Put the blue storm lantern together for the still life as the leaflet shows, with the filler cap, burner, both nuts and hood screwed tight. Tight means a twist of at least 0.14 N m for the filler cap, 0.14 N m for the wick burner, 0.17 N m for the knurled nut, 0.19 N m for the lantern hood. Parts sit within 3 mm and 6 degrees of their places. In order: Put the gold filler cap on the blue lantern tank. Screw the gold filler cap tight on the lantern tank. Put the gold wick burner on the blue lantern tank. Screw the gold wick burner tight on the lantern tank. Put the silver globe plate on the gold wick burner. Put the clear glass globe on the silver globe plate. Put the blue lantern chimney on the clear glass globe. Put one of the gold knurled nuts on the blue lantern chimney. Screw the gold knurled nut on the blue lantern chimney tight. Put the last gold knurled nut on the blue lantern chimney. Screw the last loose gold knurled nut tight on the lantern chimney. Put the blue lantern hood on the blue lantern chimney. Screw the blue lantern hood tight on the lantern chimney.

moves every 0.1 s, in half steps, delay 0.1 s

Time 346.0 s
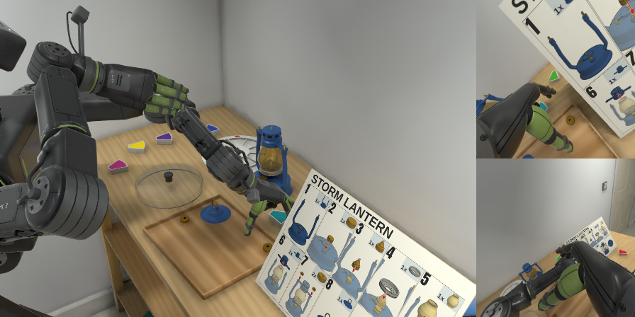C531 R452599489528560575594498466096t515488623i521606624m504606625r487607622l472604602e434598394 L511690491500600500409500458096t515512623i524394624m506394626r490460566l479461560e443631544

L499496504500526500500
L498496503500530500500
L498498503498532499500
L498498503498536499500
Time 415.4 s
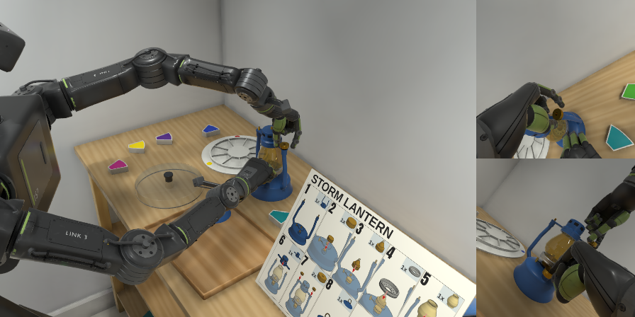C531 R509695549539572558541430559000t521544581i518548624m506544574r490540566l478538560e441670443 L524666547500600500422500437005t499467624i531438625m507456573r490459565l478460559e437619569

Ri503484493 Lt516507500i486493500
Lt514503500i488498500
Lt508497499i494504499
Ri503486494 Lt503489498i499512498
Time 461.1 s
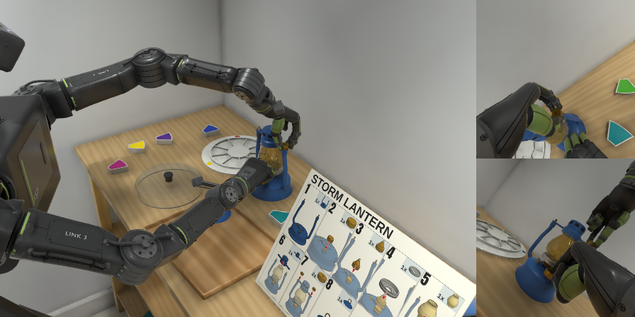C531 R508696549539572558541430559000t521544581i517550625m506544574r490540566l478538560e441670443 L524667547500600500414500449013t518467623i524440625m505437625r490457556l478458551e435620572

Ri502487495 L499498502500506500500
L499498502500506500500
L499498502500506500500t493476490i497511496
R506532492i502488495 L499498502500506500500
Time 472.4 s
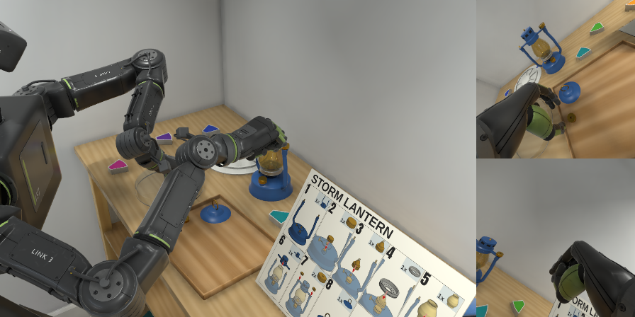C531 R512637492553573542558432545000t521544581i518547624m506544574r490540566l478538560e442646396 L455690522501600500423500437036t515479624i524428625m506428625r490460566l478461560e432623580

L502530501
L500536503
L499534502
L498532499500500500500
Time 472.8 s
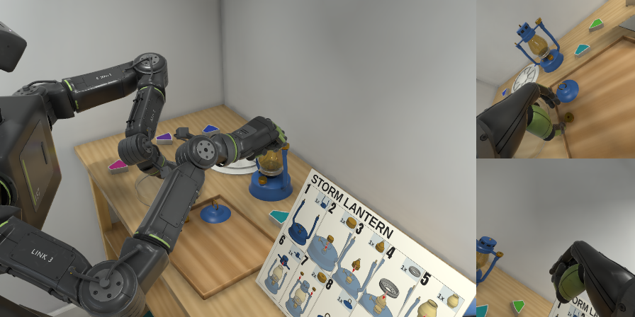C531 R512637492553573542558432545000t521544581i518547624m506544574r490540566l478538560e442646396 L455696522500600500423500436038t515479624i524427625m506427625r490460566l478461560e433627579

L500528497
L500524497
L498518499
L498508499
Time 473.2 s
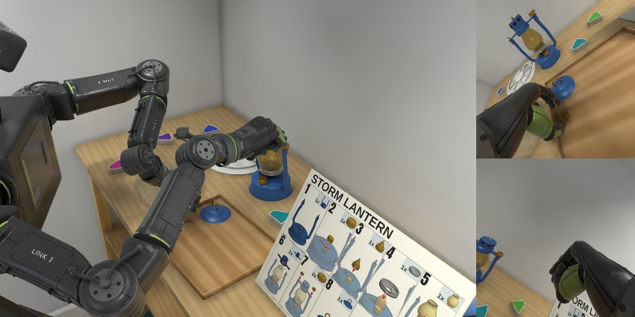C531 R512637492553573542558432545000t521544581i518547624m506544574r490540566l478538560e442646396 L455703522500600500423500437038t515479624i524427625m506426625r490460566l478461560e434632578

hold
hold
hold
L498502499
L497506498e503498492
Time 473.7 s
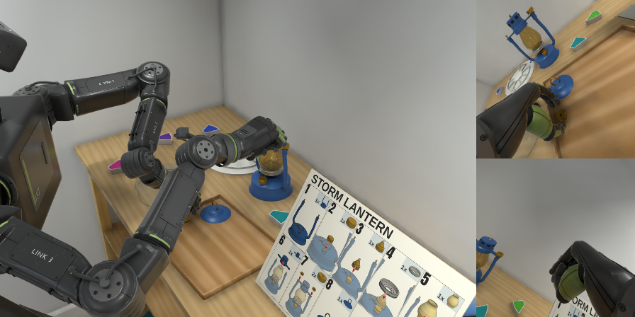C531 R512637492553573542558432545000t521544581i518547624m506544574r490540566l478538560e442646396 L455704522500600500423500437038t515479624i524427625m506426625r490460566l478461560e434632578

L498508499
L500508500
L500510500
L498508499
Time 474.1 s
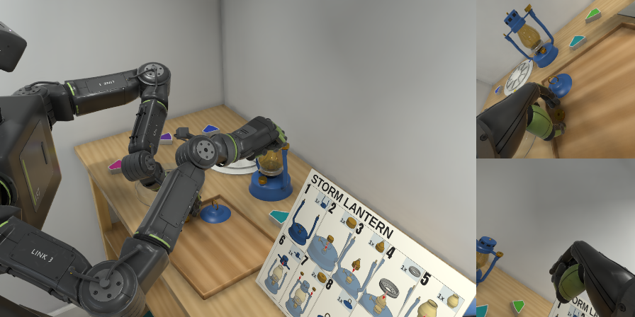C531 R512637492553573542558432545000t521544581i518547624m506544574r490540566l478538560e442646396 L455706522500600500423500436038t515479624i524427625m506426625r490460566l478461560e434633577

L498506499
L499504502
hold
hold
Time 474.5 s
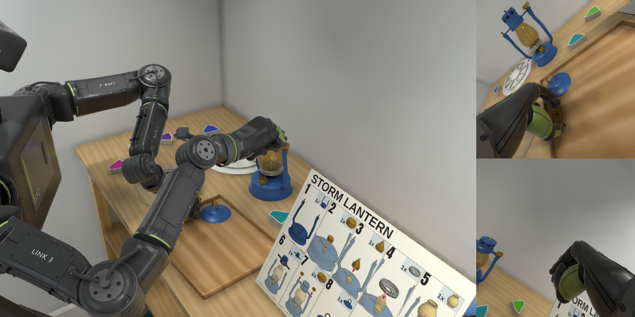C531 R512637492553573542558432545000t521544581i518547624m506544574r490540566l478538560e442646396 L456708522500600500423500436038t515479624i524427625m506426625r490460566l478461560e434634577

hold
Lt500495500i500505500m500505500
hold
Lt500495500i500506500m500505500
Lt500495500i500506500m500505500
Lt500496500i500506500m500505500
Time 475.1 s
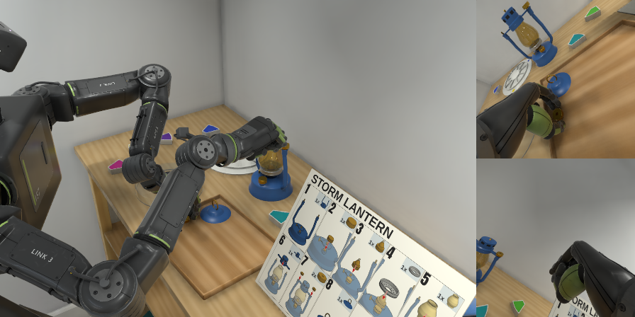C531 R512637492553573542558432545000t521544581i518547624m506544574r490540566l478538560e442646396 L456707522500600500423500437029t515475624i524432626m506431625r490460566l478461560e434634577

Lt500496500i500506500m500505500
Lt500495500i500506500m500505500
Li500506500m500505500
Lt500496499i499503499m500502499
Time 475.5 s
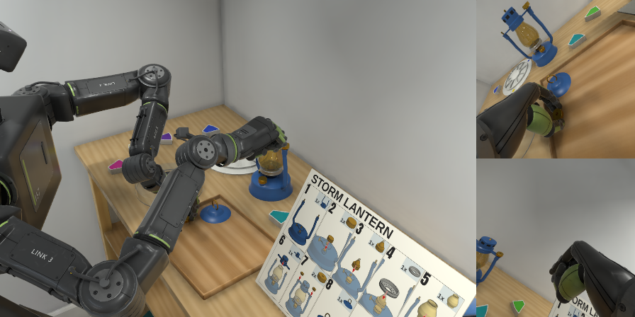C531 R512637492553573542558432545000t521544581i518547624m506544574r490540566l478538560e442646396 L456707522500600500423500436019t515472625i524439626m506437626r490460566l478461560e434634577

Lt501487496i498506497m500505497r500500498l501499498
Lt502478492i498509496m500508495r500500497
Lt502476492i498510496m500510496l501500497
Li498511496m500511496r500500497l501500497
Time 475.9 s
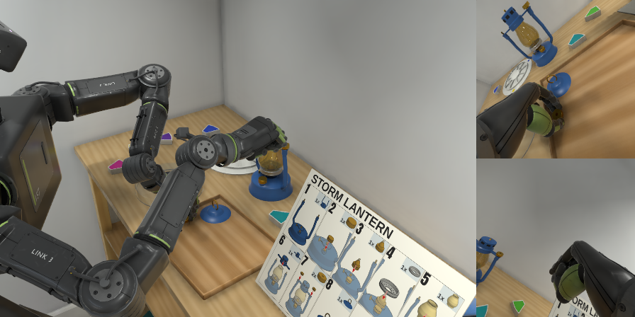C531 R512637492553573542558432545000t521544581i518547624m506544574r490540566l478538560e442646396 L456707522500600500423500436016t515470624i523440625m506438625r490460564l479461558e434634577

L498492499r500500497
L498480499r500500497l500500498
L497470500r500500497l500500498
L496464499
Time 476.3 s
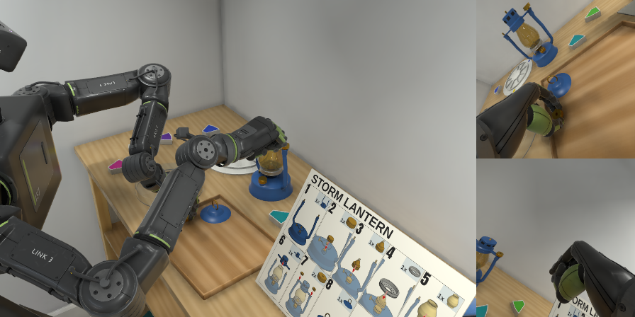C531 R512637492553573542558432545000t521544581i518547624m506544574r490540566l478538560e442646396 L456706522500600500423500437015t515469624i523441625m507438625r490460561l479461555e434633577

L500458500r500499497l500499498
L506446502
L519440515500498500500e487458517
L537438537500496500500m499512495r499499499l500499498
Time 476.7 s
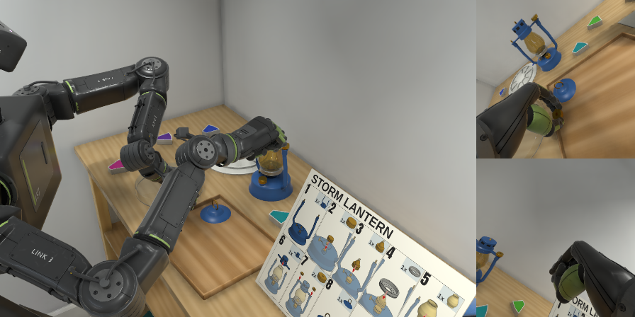C531 R512637492553573542558432545000t521544581i518547624m506544574r490540566l478538560e442646396 L456697522500600500423500436015t515469624i523441625m507438625r491459558l479460553e433628579

L552440553500496500500
L561440565500494500500
L561444568500494500500r500499499
L557446567500494500500
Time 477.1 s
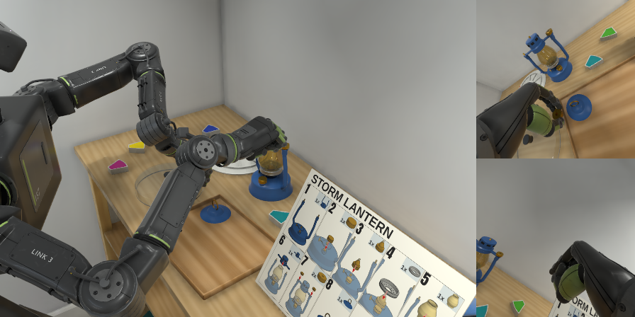C531 R512637492553573542558432545000t521544581i518547624m506544574r490540566l478538560e442646396 L467684532500600500425500434015t515469624i523441625m506438625r490458557l478459551e426620587

L557446567
L560444567501496498500e476480522
L559448564501494498500e484478511
L559448561501494498500
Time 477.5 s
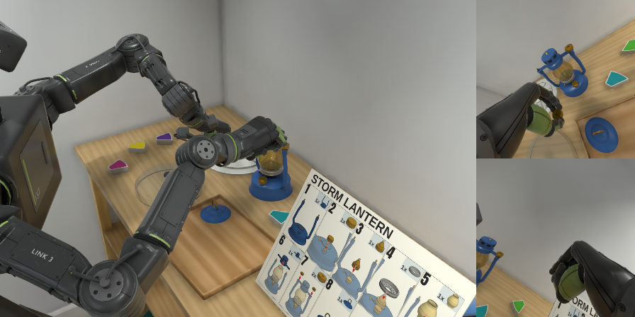C531 R512637492553573542558432545000t521544581i518547624m506544574r490540566l478538560e442646396 L480672547500600500427499431015t515469624i523441625m506438625r490458556l478459551e420616594

L556450556501494498500
L551450552
L546454548500496500500
L540460546500496500500
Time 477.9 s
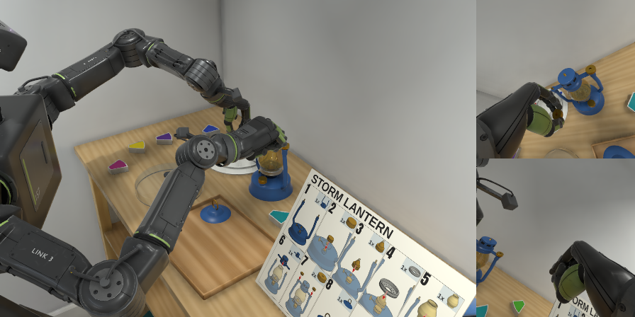C531 R512637492553573542558432545000t521544581i518547624m506544574r490540566l478538560e442646396 L493662560500600500430500428015t515469624i523441625m506438625r490458556l478459551e419613594

L537464541501496498500
L534468534
L531476529501498498500
L526484525501496498500
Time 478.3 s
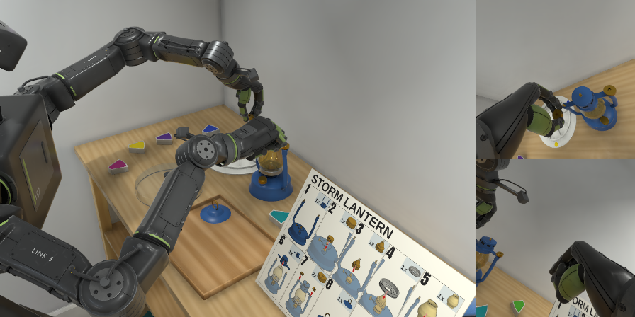C531 R512637492553573542558432545000t521544581i518547624m506544574r490540566l478538560e442646396 L502654569499600500432499427015t515469624i523441625m506438625r490458556l478459551e420612592

L518496519
L507510508
L498514499e500502500
L497506498
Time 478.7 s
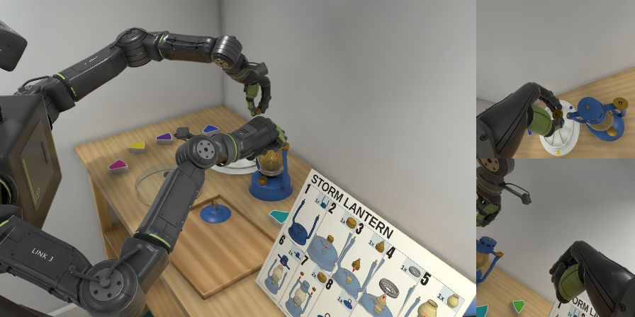C531 R513637492553573542558432545000t521544581i518547624m506544574r490540566l478538560e442646396 L506654573499600500433500426015t515469624i523441625m506438625r490458556l478459551e421612591

hold
hold
hold
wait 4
R496510515500498500500
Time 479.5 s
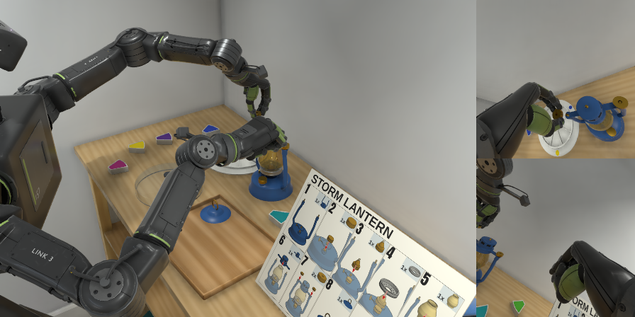C531 R512637492553573542558432545000t521544581i518547624m506544574r490540566l478538560e442646396 L506655573500600500433500425015t515469624i523441625m506438625r490458556l478459551e421612591

R493526532500494500500
R490542545500492500500
R490552553500490500500
R485558562500488500500
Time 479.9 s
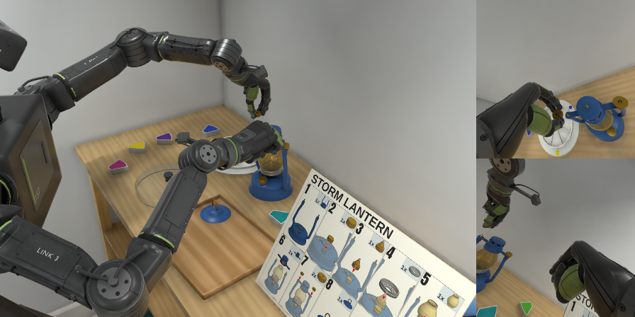C531 R511644500551574544556432548000t521544581i518547624m506544574r490540566l478538560e443649399 L506655573500600500433500425015t515469624i523441625m506438625r490458556l478459551e421612591

R483560568501486498500
R486562570501486498500
R488566571500486500500
R487560569500486500500
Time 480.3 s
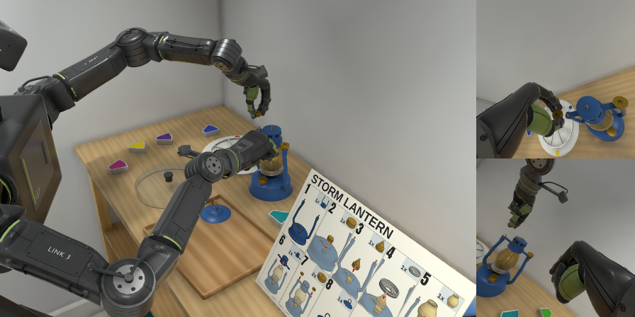C531 R509658515546573549550432553000t521544581i518547624m506544574r490540566l478538560e444657409 L506655573500600500433500425015t515469624i523441625m506438625r490458556l478459551e421612591

R485556565500486500500
R483552561501488498500 L498496496t503478492i499510497m499512494r500499500l500499500
R483552561501488498500
R488548554500490500500
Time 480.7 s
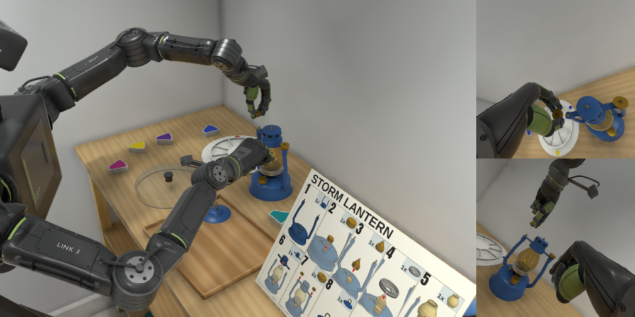C531 R506671530541573554545432558000t521544581i518547624m506544574r490540566l478538560e445662419 L506655573500600500433500425015t516469624i524441625m506438625r490457556l478458551e421612591

R492542547500492500500
R494540541500492500500
R496536535500494500500
R502530527
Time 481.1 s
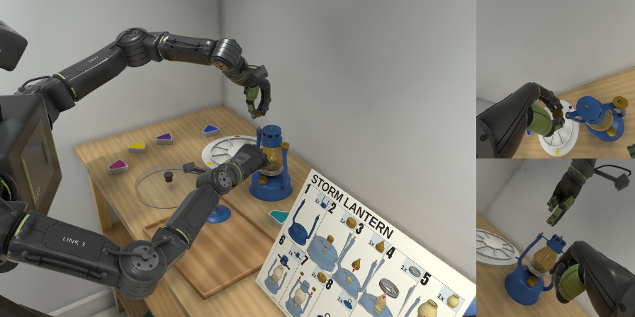C531 R504681541538574556541432561000t521544581i518547624m506544574r490540566l478538560e444665429 L506655573500600500433500425015t516469624i524441626m505438625r490457556l478458551e421612591

R507528521
R509522515501500498500
R507514511
R503506502 Lt500479492m500511495
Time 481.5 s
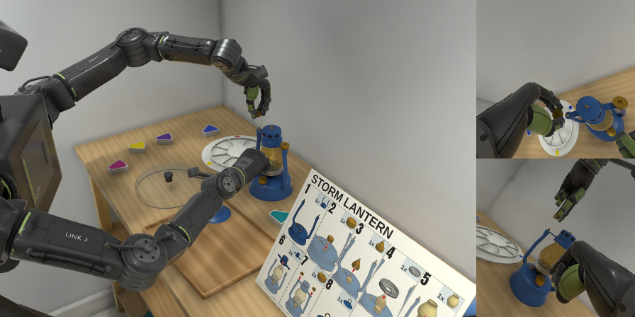C531 R506687546538573557540432561000t521544581i518547624m506544574r490540566l478538560e444666436 L506655573500600500433500425015t516469624i524441626m505438625r490457556l478458551e421612591

hold
R497498498
hold
hold
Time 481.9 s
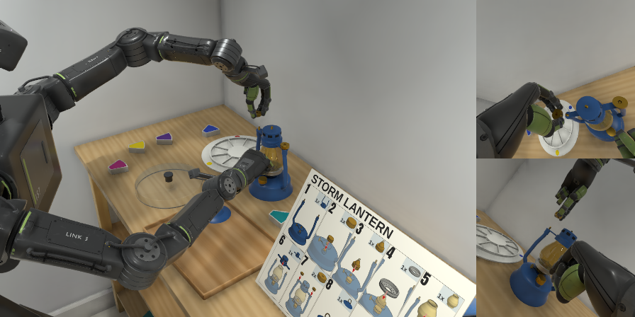C531 R506688546538573557540432561000t521544581i518547624m506544574r490540566l478538560e443667436 L506655573500600500433500425015t515469624i524441625m505438625r490457556l478458551e421612591

hold
hold
R498496496
hold
hold
R498498499
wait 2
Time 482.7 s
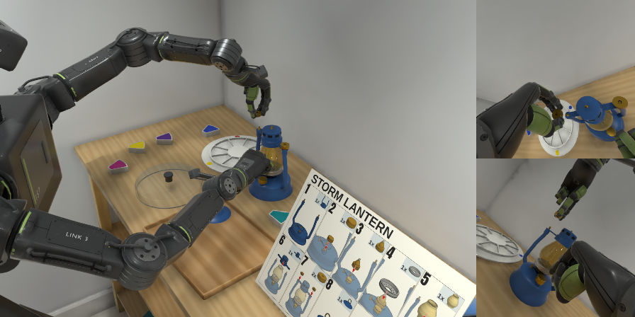C531 R507688546538573557540432561000t521544581i518547624m506544574r490540566l478538560e443667436 L506655573500600500433500425015t515469624i524441625m505438625r490457556l478458551e421612591

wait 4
R501506506
R504514511
R505518514
R504518511
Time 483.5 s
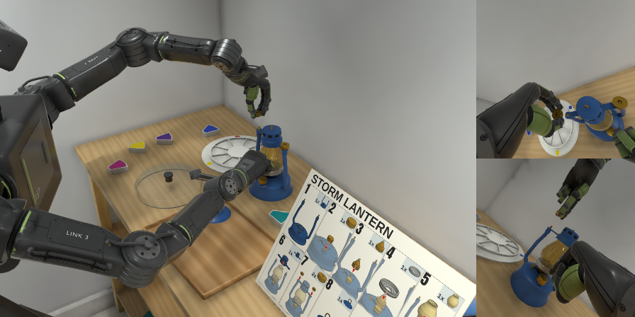C531 R508690548538573557540432561000t521544581i518547624m506544574r490540566l478538560e443667440 L506655573500600500433500425015t515469624i524441625m505438625r490457556l478458551e421612591

R504516505
R499512502
R497506500
hold
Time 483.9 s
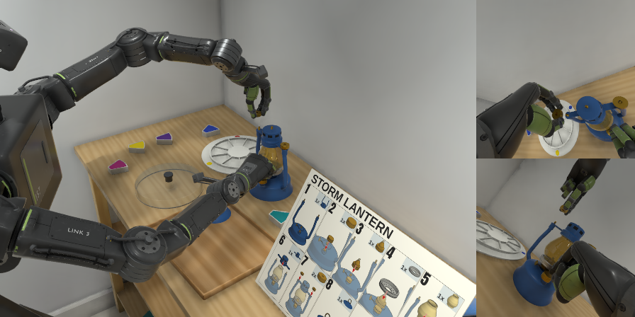C531 R508693549538573557540432561000t521544581i518547624m506544574r490540566l478538560e442667442 L506655573500600500433500425015t515469624i524441625m505438625r490457556l478458551e421612591

hold
R498498496
Lt502479493i497511496
R497504498
R497508498
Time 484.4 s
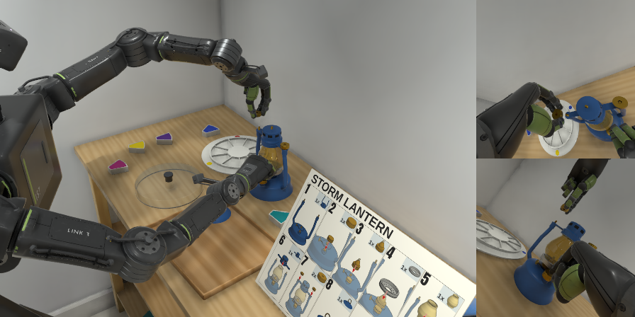C531 R508694549538573557540432561000t521544581i518547624m506544574r490540566l478538560e442667442 L506655573500600500433500425015t515469624i524441625m505438625r490457556l478458551e421612591

R498510499
R498512499
R498516499 L498498499
R498520499499500502500
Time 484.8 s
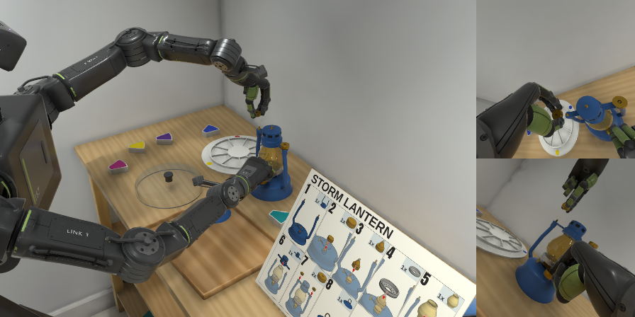C531 R508695549538573557540431561000t521544581i517549625m506544574r490540566l478538560e442668443 L506655573500600500433500425015t515469624i523441625m505438625r490457556l478458551e421612591

R498522499
R501524498i500498499
R500524500i500497499
R500526500
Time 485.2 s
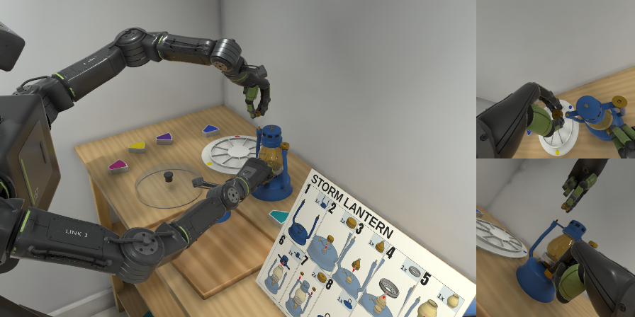C531 R508696549538572558539431560000t521544581i517550625m506544574r490540566l478538560e442668443 L506655573500600500433500425015t515469624i523441625m505438625r490457556l478458551e422612591

Ri500497499
Ri500496499
Ri500495498
Ri501494498
Ri501494498 L502502501
R503526500 L505514504
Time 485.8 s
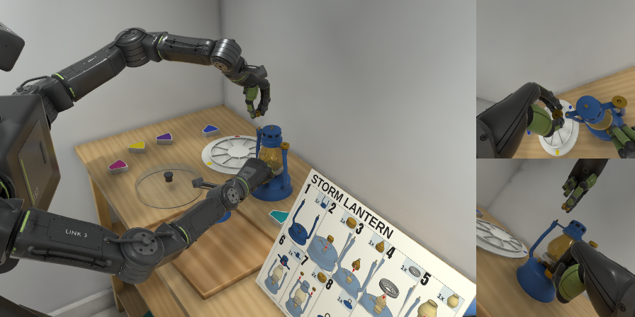C531 R508696549538572558539431560000t521544581i517551625m506544574r490540566l478538560e442669443 L506655573500600500433500425015t515469624i523441625m505438625r490457556l478458551e422612590

R503528500 L511528506
L511530506
R500528500i501493498 L509524502
L506518502
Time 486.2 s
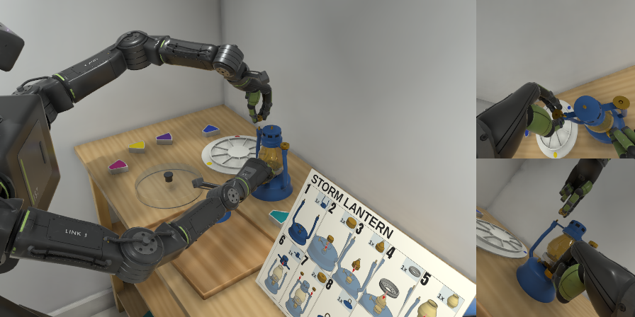C531 R508696549538572559539430560000t521544581i517551625m506544574r490540566l478538560e442669443 L508660574500600500433500425015t515469624i523441625m505438625r490457556l478458551e423614590

Ri501492497 L503516500
Ri501491497 L502510501
hold
hold
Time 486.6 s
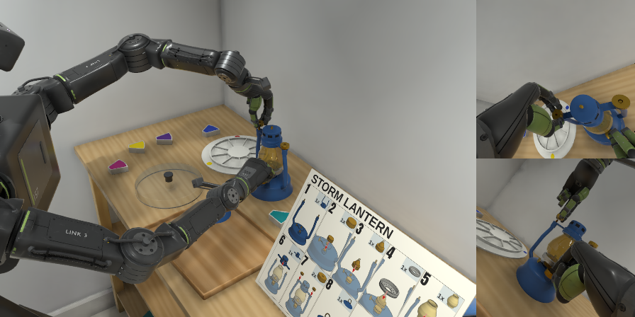C531 R508696549538572559539430560000t521544581i517550625m506544574r490540566l478538560e442669443 L508663574500600500433500425015t515469624i523441625m505438625r490457556l478458551e423616590

Ri501491497
Ri502490496
hold
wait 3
Ri502487495 L502500501
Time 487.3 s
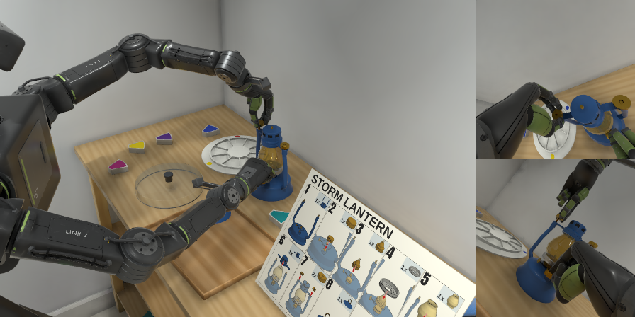C531 R508696549538572559539430560000t521544581i517550625m506544574r490540566l478538560e442669443 L508663574500600500433500425015t515469624i523441625m505438625r490457556l478458551e423616590

Ri502486495
Ri502488496
Ri502488495
hold
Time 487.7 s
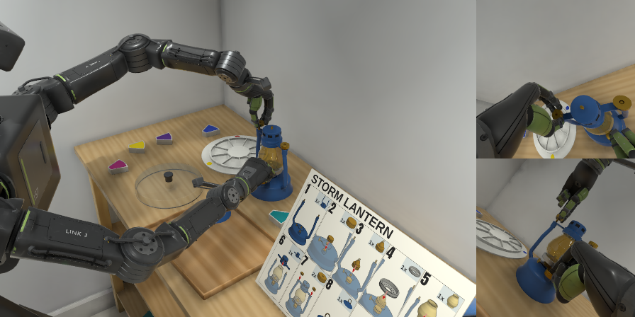C531 R508696549538572559539430560000t521544581i517549625m506544574r490540566l478538560e442669443 L509663574500600500433500425015t515469624i523441625m505438625r490457556l478458551e423616590

Ri502488495
L497498500
Ri502487495
L499502502
L499504502t501479493
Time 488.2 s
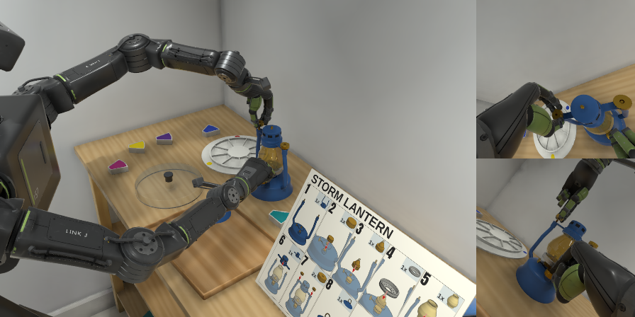C531 R508696549538572559539430560000t521544581i517550625m506544574r490540566l478538560e442669443 L508663574500600500433500425015t515469624i523441625m505438625r490457556l478458551e423616590

Ri503487495 L499504502
L498504499
Ri502487495 L500504497
Ri496487494 L500498500
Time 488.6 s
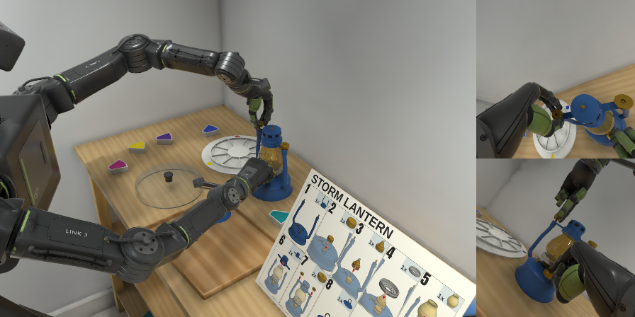C531 R509695549538572558539430560000t521544581i523549625m506544574r490540566l478538560e442668443 L508664574500600500433500425015t514469624i523441625m505438625r490457556l478458551e423616591

L498498499
Ri494487494
hold
hold
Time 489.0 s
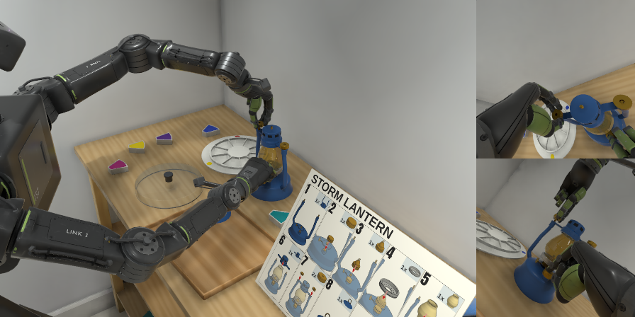C531 R509695549538572559539430560000t521544581i523548625m506544574r490540566l478538560e442669443 L508664574500600500433500425015t514470624i523442625m505438625r490457556l478458551e423616591

hold
hold
Ri503486494 L501500498
L501502498
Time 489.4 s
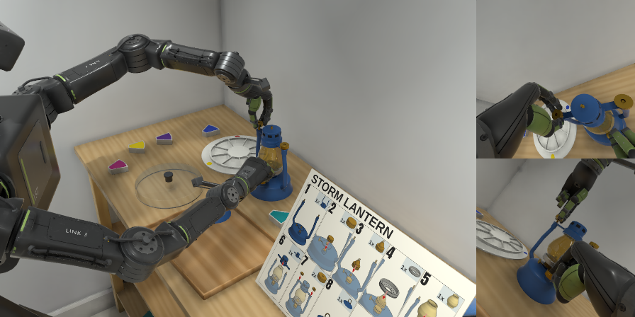C531 R508695550537572559539430560000t521544581i517548625m506544574r490540566l478538560e442669443 L508664574500600500433500425015t514470624i523442625m505438625r490457556l478458551e423616591

L500504500
hold
hold
hold
Ri503485494 L501502498
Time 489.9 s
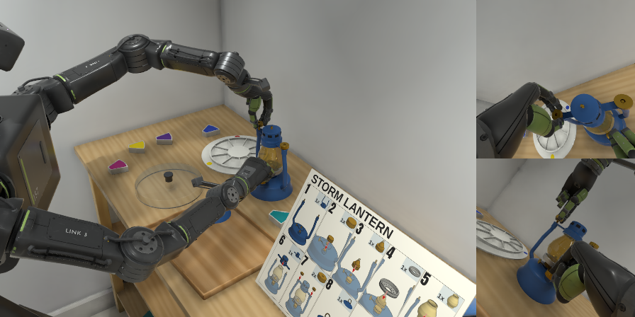C531 R508695550537572559539430560000t521544581i517549625m506544574r490540566l478538560e442669443 L508664574500600500433500425015t514470624i523442625m505438625r490457556l478458551e423617591

L500500497
L498500499
Ri503487495 L499498502
Ri503486494
